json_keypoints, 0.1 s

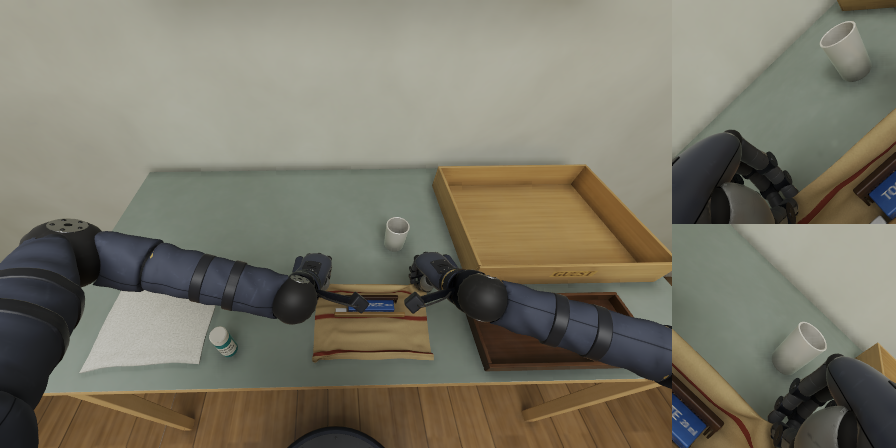R 464 -190 81, 13 3 -99, 97 19 14, 0, tips 15 47 121, 22 58 126, 5 51 124, -13 49 122, -28 51 109. L 462 30 80, 14 -2 -99, -98 16 -14, 0, tips 16 -46 121, 21 -58 125, 5 -55 123, -12 -53 122, -27 -55 110. Base. Head 0 49. Camera 128 0 674, 66 0 -75, 0 -100 0
{"right": {"points": [448.3, -193.4, 199.6, 454.8, -192.0, 79.3, 474.2, -188.1, 82.1], "thumb": [15.4, 47.5, 121.5], "index": [21.6, 57.7, 126.3], "middle": [4.5, 51.3, 123.8], "ring": [-12.7, 49.4, 121.5], "little": [-28.0, 50.9, 109.4]}, "left": {"points": [446.2, 32.5, 198.8, 452.7, 31.6, 78.5, 472.3, 28.4, 81.3], "thumb": [16.5, -46.4, 120.7], "index": [21.0, -57.9, 124.9], "middle": [4.7, -54.9, 123.5], "ring": [-12.4, -53.0, 121.6], "little": [-27.2, -54.7, 109.5]}, "base": [0.0, 0.0, 0.000], "head": [-0.001, 0.850]}

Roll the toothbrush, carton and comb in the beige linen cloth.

{"right": {"points": [448.2, -193.5, 199.5, 454.7, -192.1, 79.3, 474.2, -188.3, 82.1], "thumb": [17.2, 60.4, 115.5], "index": [19.9, 43.2, 121.0], "middle": [4.7, 49.8, 123.0], "ring": [-12.7, 49.3, 121.6], "little": [-27.9, 50.9, 109.4]}, "left": {"points": [446.2, 32.5, 198.8, 452.5, 31.7, 78.5, 472.4, 28.5, 81.3], "thumb": [17.7, -55.6, 116.5], "index": [20.2, -46.9, 120.8], "middle": [4.3, -53.5, 122.9], "ring": [-12.4, -52.9, 121.6], "little": [-27.5, -55.3, 109.5]}, "base": [0.0, 0.0, 0.001]}
